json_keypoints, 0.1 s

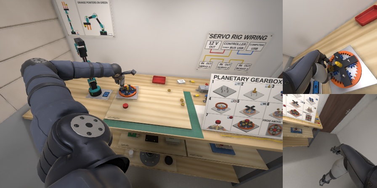R 388 -435 268, 0 0 -100, 100 0 0, 96, tips 15 -12 123, 21 106 124, 4 106 125, -13 107 122, -28 104 102. L 405 670 57, 0 0 -100, -58 -82 0, 11, tips 8 -29 123, 15 -68 125, 6 -43 75, -10 -41 66, -21 -39 60. Base. Head 52 40. Camera 102 66 547, 47 60 -64, 79 -62 0
{"right": {"points": [387.5, -434.6, 388.4, 329.7, -434.5, 268.3, 445.7, -434.5, 268.5], "thumb": [14.9, -12.0, 123.1], "index": [21.1, 105.6, 124.2], "middle": [3.9, 106.2, 125.3], "ring": [-12.5, 106.7, 121.6], "little": [-28.2, 104.4, 102.2]}, "left": {"points": [404.7, 670.5, 176.9, 395.8, 657.4, 56.9, 413.9, 683.1, 56.9], "thumb": [8.3, -29.3, 123.0], "index": [15.2, -68.4, 125.4], "middle": [5.8, -43.2, 74.6], "ring": [-9.9, -40.6, 65.5], "little": [-21.0, -39.3, 59.7]}, "base": [0.0, 0.0, 0.000], "head": [0.905, 0.696]}

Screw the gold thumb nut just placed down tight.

{"right": {"points": [388.1, -434.4, 388.1, 330.1, -434.4, 268.1, 446.1, -434.4, 268.1]}, "left": {"points": [405.5, 670.8, 175.9, 400.2, 654.6, 55.9, 411.2, 686.7, 55.9], "thumb": [14.2, -26.2, 124.0], "index": [14.9, -68.5, 125.4], "middle": [6.2, -43.2, 74.2], "ring": [-9.9, -40.7, 64.8], "little": [-21.7, -39.4, 59.2]}, "base": [0.0, 0.0, -0.001]}
